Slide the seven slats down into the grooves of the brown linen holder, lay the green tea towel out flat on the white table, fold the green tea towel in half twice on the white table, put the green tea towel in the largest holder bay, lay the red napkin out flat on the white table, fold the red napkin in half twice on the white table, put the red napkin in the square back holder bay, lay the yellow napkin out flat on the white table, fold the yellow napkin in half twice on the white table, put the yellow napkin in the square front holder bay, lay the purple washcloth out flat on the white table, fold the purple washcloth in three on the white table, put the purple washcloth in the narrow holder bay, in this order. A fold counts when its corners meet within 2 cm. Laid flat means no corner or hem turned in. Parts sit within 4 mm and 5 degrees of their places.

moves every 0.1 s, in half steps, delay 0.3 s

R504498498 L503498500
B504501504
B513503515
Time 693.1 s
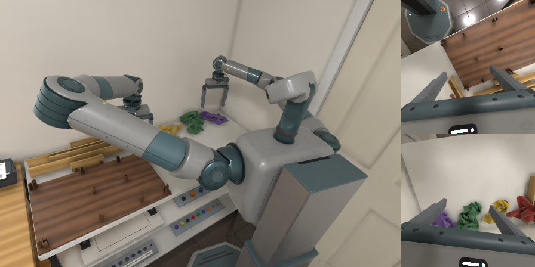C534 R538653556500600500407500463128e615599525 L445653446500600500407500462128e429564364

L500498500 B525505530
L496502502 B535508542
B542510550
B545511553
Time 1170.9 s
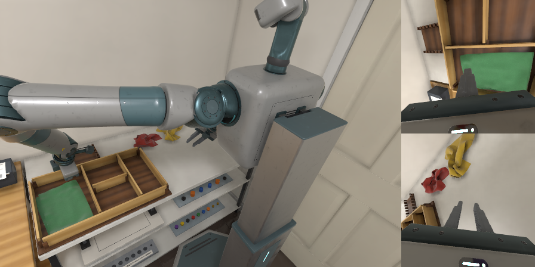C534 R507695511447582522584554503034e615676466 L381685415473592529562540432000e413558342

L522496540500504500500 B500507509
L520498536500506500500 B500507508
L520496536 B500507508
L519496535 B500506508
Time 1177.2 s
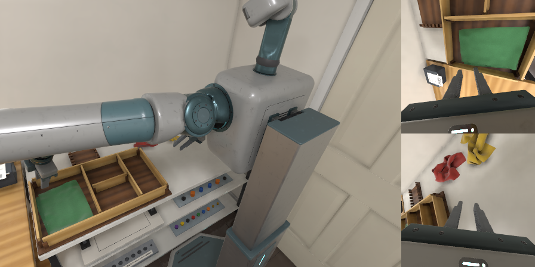C534 R489695499445582517584554510034e601675464 L367674396466592518569538439034e412562318

L487518467494492495500e507540485
L489520472494494495500e507542488
L493522477495494494500e506546492
Re497504500 L496522482494496491500e504544495
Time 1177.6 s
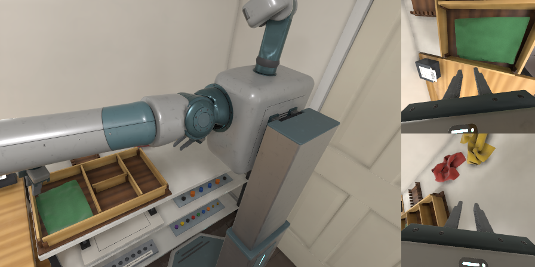C534 R489695499445582517584554510034e601675464 L363677390467593513573534441034e413566316

L500522487494496491500e502544501
L501524496494498491500e498544506
L503524502496500489500
L504524508496502489500
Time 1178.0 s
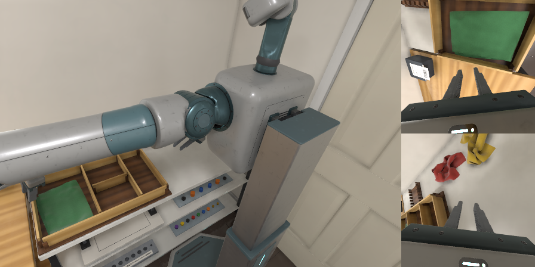C534 R489695499445582517584554510034e601675464 L361681385470595509577529443034e414572314

L506522512496504489500e493540520
L508520516496504489500e492538524
L507516523497506488500e488534529
L507514528497506488500e487532530
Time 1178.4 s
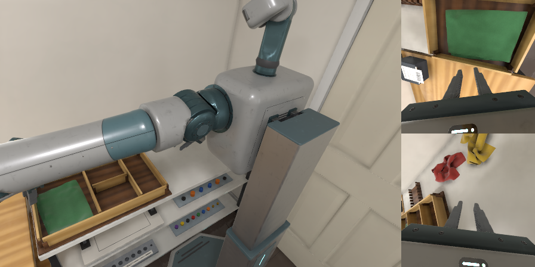C534 R489695499445582517583554510034e600676464 L361685385476597506579523442034e414579315

L506512532496508489500e485528533
L506506535497508490500e485526536
L505502536497510490500e484522538
L506500538497510490500e485518539
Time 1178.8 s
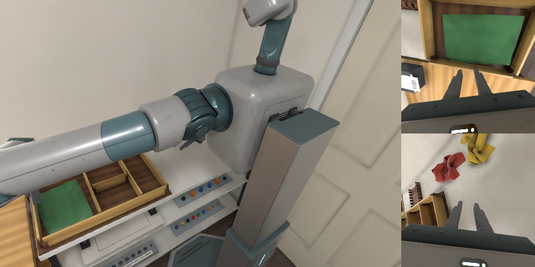C534 R489695499445582517584554510034e601675464 L362689388484599505578516440034e412585319

L505496539497512490500e484516541
L502492540498512493500e483510542
L501490541498512493500e483508542
L500486540498510493500e481504541
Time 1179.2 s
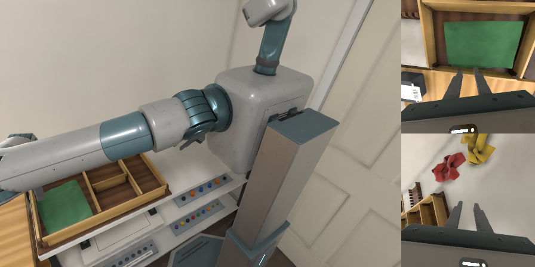C534 R489695499445582517584554510034e600675464 L362690394489599504576511436034e410588325

L499484537498510493500e482502539
L497482533498510496500e484500538
L497480533498510496500e486498537
L499480532498510496500e488496536
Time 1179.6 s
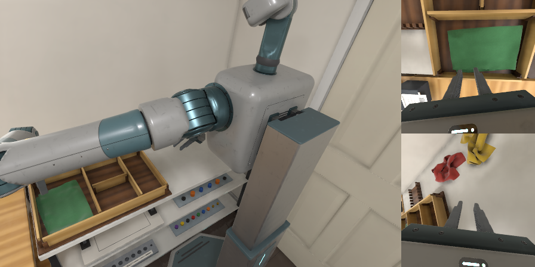C534 R489695499445582517584554510034e601675464 L362689401495600503571506430034e407589332

L498480529497510498500e486494535
L498480526497510498500e489494532
L496478522498508499500e488494529
L495478519498506499500e491492526
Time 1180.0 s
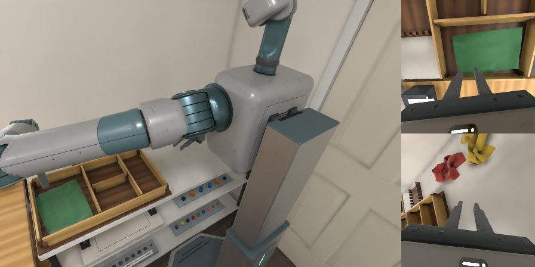C534 R489695499445582517584554510034e601675464 L361687407498600502567503426034e404589337

L498482516498506499500e492494524
L498482516498506499500e493494522
L500486513
L500488510
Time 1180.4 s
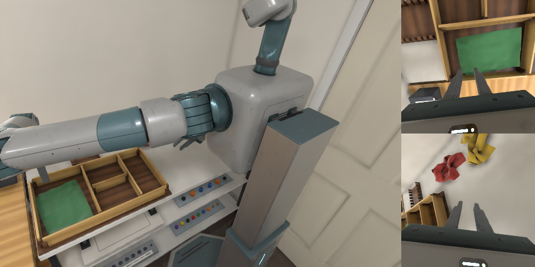C534 R489695499445582517584554510034e600675464 L360684411500600501564501423034e402587342

L501490506500502500500
hold
hold
hold
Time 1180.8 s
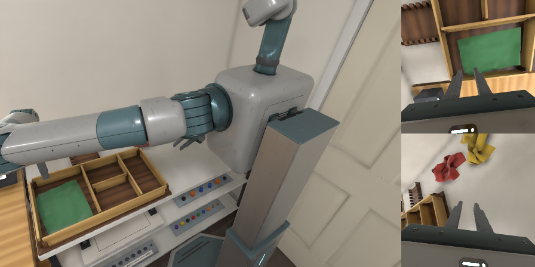C534 R489695499445582517584554510034e601675464 L360682414500600500562500421034e402586344

L500504500498500499500
L496512499497500498500
L490528497494500495500
L484540495490500493500
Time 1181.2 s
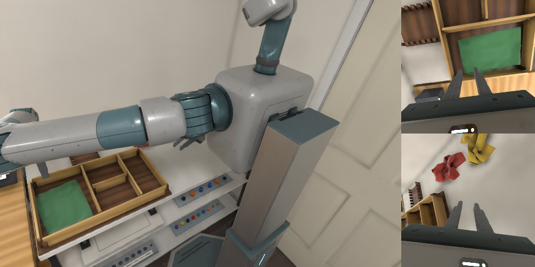C534 R489695499445582517584554510034e601675464 L359681414500600500561500421034e401586344

L480548493488500493500
L478552493486500492500
L476554492486500492500
L478554493486500492500
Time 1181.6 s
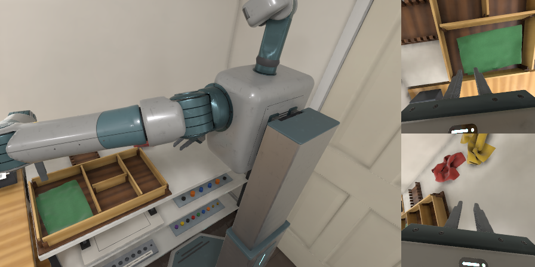C534 R489695499445582517584554510034e601675464 L357686414504600496561495421034e401589349

L482552494489500494500
L486548495492500497500
L492542497496500499500
L497538498
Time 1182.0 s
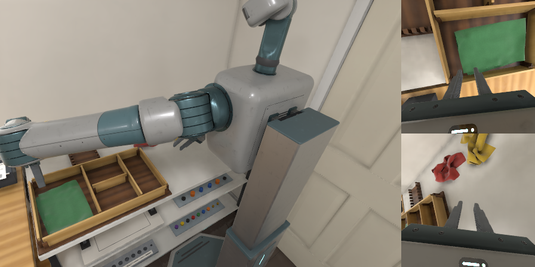C534 R489695499445582517584554510034e601675464 L353696412510599488560485422034e400595360

L501536498
L501532498
L503526500
L503518500500500500500
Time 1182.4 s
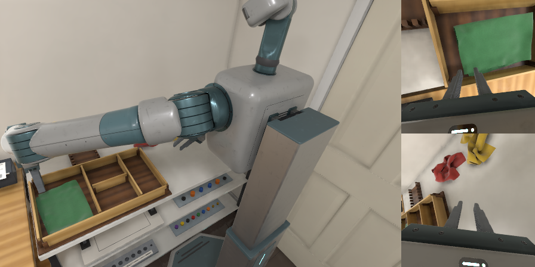C534 R489695499445582517584554510034e601675464 L351704412511598486560482422034e401600368

hold
L503502500
hold
hold
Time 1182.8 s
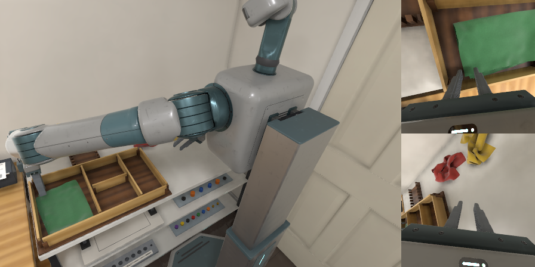C534 R489695499445582517584554510034e601675464 L351709412511598486560482422034e402603371

hold
L503500500
L504504498
L504508498
L504510498
L504510498
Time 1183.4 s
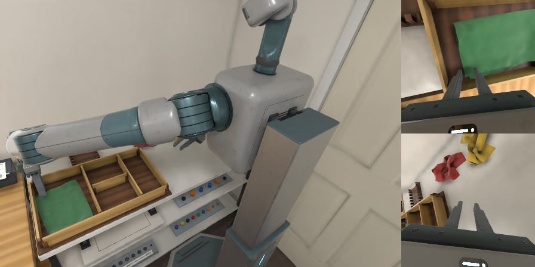C534 R489695499445582517584554510034e601675464 L351709412511598486560482422034e402604371

L502510497
L502508497
L501506498500502503503
L502506497499502502503
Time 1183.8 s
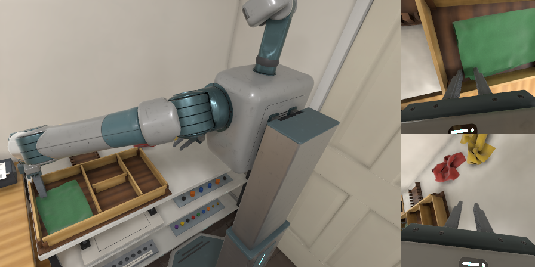C534 R489695499445582517584554510034e601675464 L351711412511598486560482422034e402605372

L501506498498500499494
L502506497497500498500
L505504496495500496497
L505504496494500498500
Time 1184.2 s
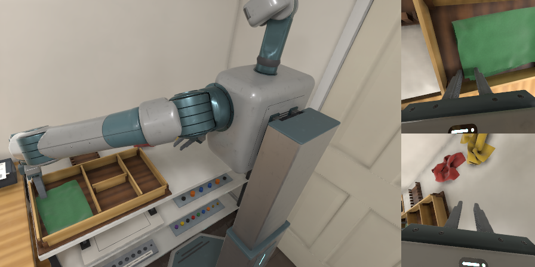C534 R490695499445582517583554510034e601675464 L351712411510598486560483422036e402606372

L508504493492500497500
L508504493494500495497
L509506492494500495500
L509504492494500495497
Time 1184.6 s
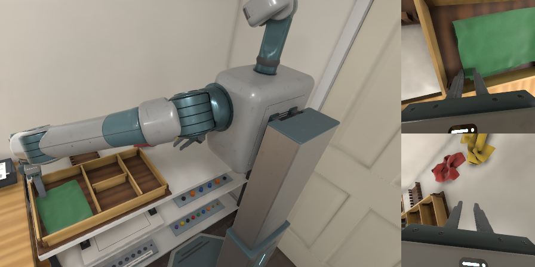C534 R489695500445582517584554510034e600675464 L351712411512598484559480422026e402606374

hold
L509504492494500495500
L510506490494500495497
L511506488492500497500
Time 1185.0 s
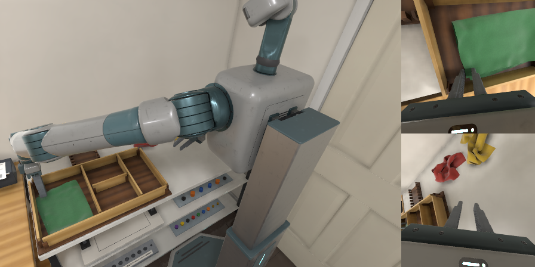C534 R489695500445582517584554510034e601675464 L351712411514597482559477423021e403607377

L510506490492500497500
hold
hold
hold
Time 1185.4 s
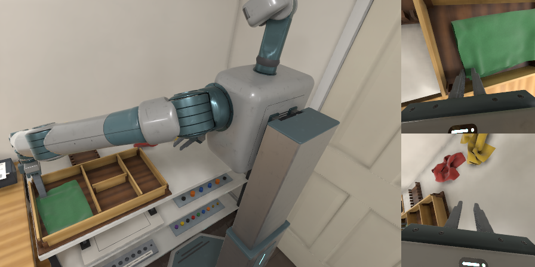C534 R489695499445582517584554510034e601675464 L352711411515597480559475423019e403607379

hold
L508506489497500498497
hold
hold
hold
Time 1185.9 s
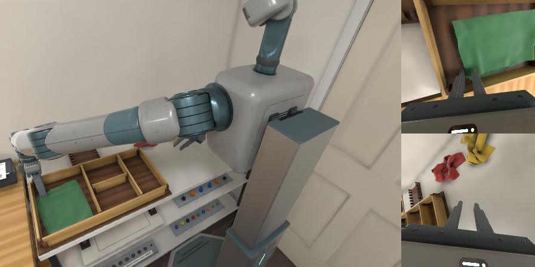C534 R489695500445582517584554510034e601675464 L352711411516596479559474423019e403607380

L508506489497500498497
hold
L510504490498500499497
hold
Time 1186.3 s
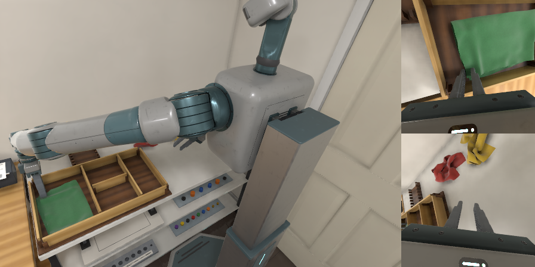C534 R489695499445582517584554510034e601675464 L352712410516596479559473424014e403607380

L510504490497500500497
hold
hold
hold
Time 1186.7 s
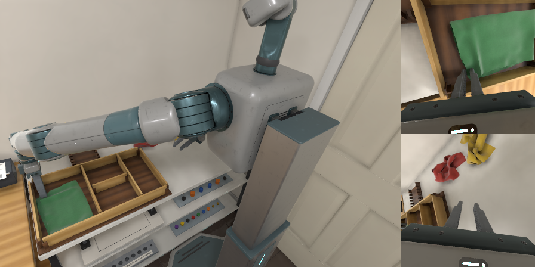C534 R489695499445582517584554510034e601675464 L352712410516596479559473423008e403607379

L509504492498500499497
hold
L508502493
L505502494498502499500
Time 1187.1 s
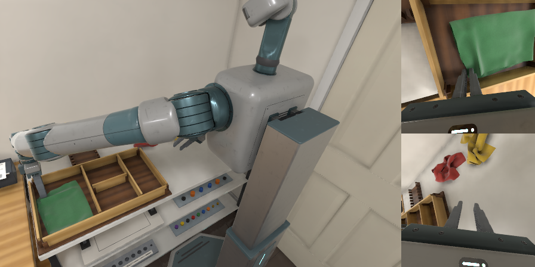C534 R489695499445582517584554510034e601675464 L352712410516596479559473424008e403607379

hold
L505502496498500499490
hold
hold
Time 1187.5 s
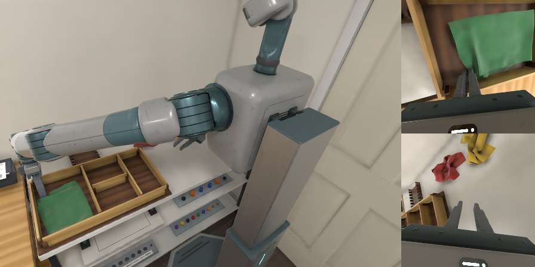C534 R489695499445582517584554510034e601675464 L353712409517596478558472424005e403607378

L504504498
hold
hold
hold
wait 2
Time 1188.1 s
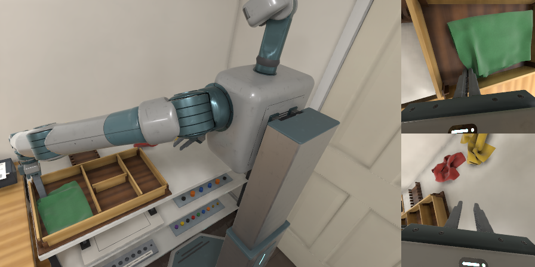C534 R489695499445582517584554510034e601675464 L353712409518596477558471424004e403608379

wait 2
L506500499502502504500
L507496498
L507492498505500504500
L507490498505500504500
L506488499505500504500
L506486499505500504500
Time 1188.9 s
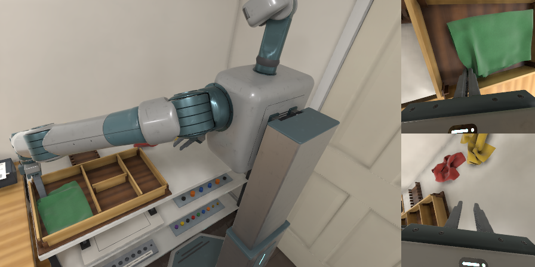C534 R489695499445582517584554510034e601675464 L353711409516596478558472424004e403607378

L506484499506500505500
L504484498506500505500
L504484498
L504486498503500502500
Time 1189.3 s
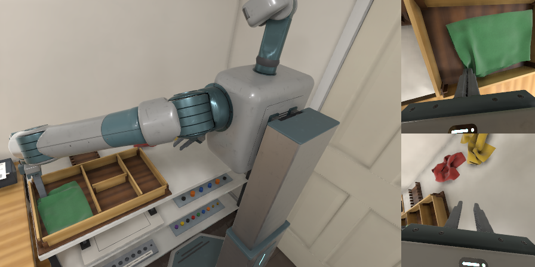C534 R489695499445582517584554510034e601675464 L354710408514597480559475423002e402605373

L503488500
L503492500502500501500
hold
hold
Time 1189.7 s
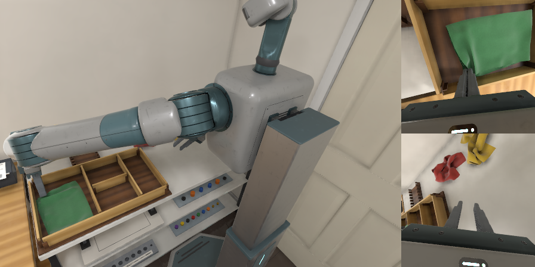C534 R489695499445582517584554510034e601675464 L354708408512598483559479422002e402603368

hold
L500498503502500501500
L498500506
L496500512
L493502515503500500500
L492502517504500501500
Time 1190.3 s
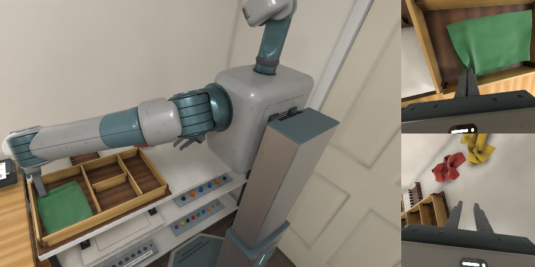C534 R489695499445582517584554510034e601675464 L354707408512598483559479422002e401602367

L492502517
L492502514503500502500
L493502512503500502500
L496504509
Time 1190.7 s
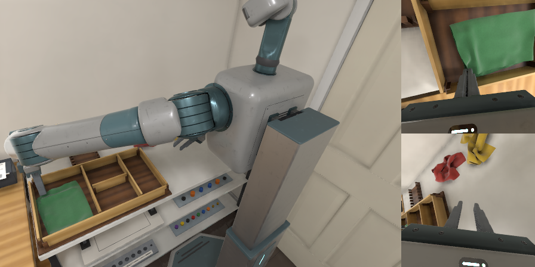C534 R489695499445582517584554510034e601675464 L352708410512598485559480422002e402603369

L498506506502498501514
L500504503500500500505
L503502500500500500493
hold
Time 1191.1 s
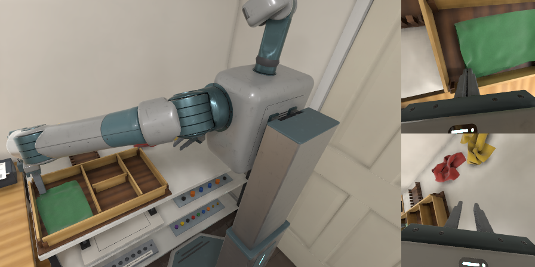C534 R489695499445582517584554510034e601675464 L351709412511598486560482422002e402604372

hold
hold
L502496497499500502505
hold
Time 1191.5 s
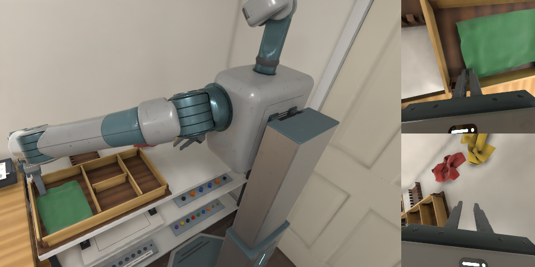C534 R489695499445582517584554510034e601675464 L350710413512598487560482422009e402605373

L504494498
L506490499502500501500
L506484499503500502500
L507478500505500504500
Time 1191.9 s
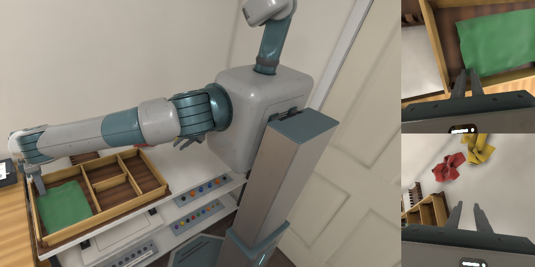C534 R489695499445582517584554510034e601675464 L350710413511598486560482422014e402605373

L509472502506500505505
L510468503506500505500e494474465
L513468503509500504506e494472462
L523474500509500504500
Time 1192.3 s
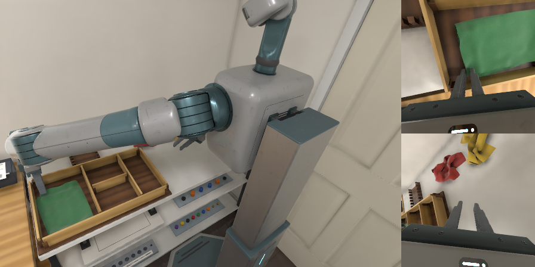C534 R489695499445582517584554510034e601675464 L351708413510599488560484421014e402603369

L534484498509500504510
L544490498508500506500
L548494499508500506504
L551496499508500506500
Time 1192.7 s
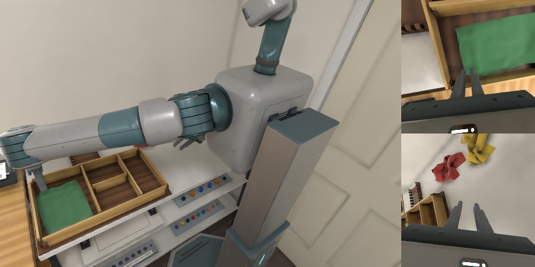C534 R489695499445582517584554510034e601675464 L353703413506600492560490421018e401599362

L550498500509500504500
L546498500508498503500
L538498499506498502500
L526498499503500502500
